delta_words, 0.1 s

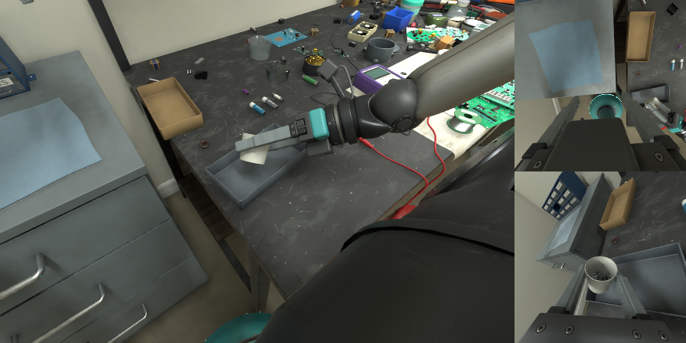R -10 301 294, -87 47 13, 46 70 55, 49. L -285 74 276, 0 100 0, 80 0 59, 80. Camera 377, 0 78 62, 100 0 0

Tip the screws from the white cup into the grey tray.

R right 1 down 3 near 1 tipnear 7 cw 3 close 6 L right 0
